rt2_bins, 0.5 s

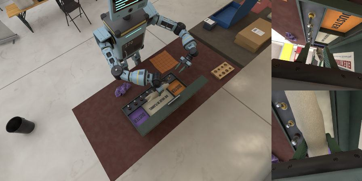R 614 -133 990, 14 0 -99, 99 0 14, 51. L 552 188 974, 0 -79 -61, 100 0 0, 40. Base. Camera 948 -515 2036, -41 21 -89, 60 79 -9

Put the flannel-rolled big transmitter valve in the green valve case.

0 128 128 128 128 128 128 147 128 128 128 128 128 128 162 144 128 128
